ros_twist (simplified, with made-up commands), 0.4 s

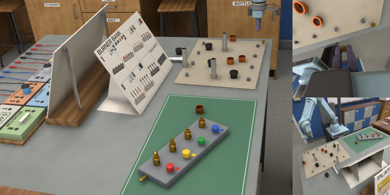R 362 -416 144, 0 0 -100, -12 -99 0, 12. Base. Camera 262 1320 860, 31 -80 -52, -95 -30 -11

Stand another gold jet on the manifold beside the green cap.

twist: {linear: {x: 0.056, y: 0.221, z: -0.001}, angular: {x: 0.00, y: 0.00, z: -0.11}}
gripper: {position: 0.006}
cmd_vel: {linear: {x: 0.000, y: 0.000}, angular: {z: 0.000}}
